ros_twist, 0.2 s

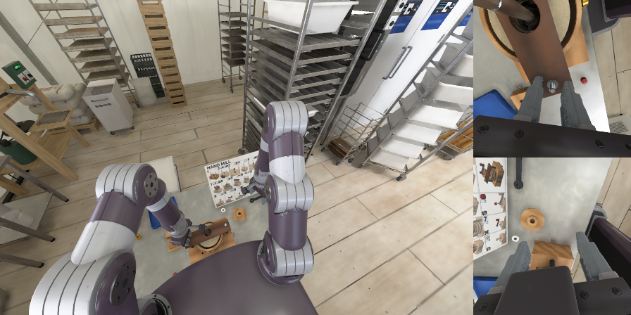R 334 -282 287, 0 0 -100, -94 -35 0, 68. L 304 90 209, 0 0 -100, -86 52 0, 28. Base. Camera 16 -32 985, 63 -26 -73, -39 -92 0

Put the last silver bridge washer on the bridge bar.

right_twist: {linear: {x: 0.000, y: 0.000, z: 0.000}, angular: {x: 0.00, y: 0.00, z: 0.00}}
right_gripper: {position: 0.068}
left_twist: {linear: {x: 0.007, y: 0.012, z: 0.092}, angular: {x: 0.00, y: 0.01, z: 0.04}}
left_gripper: {position: 0.028}
cmd_vel: {linear: {x: 0.000, y: 0.000}, angular: {z: 0.00}}
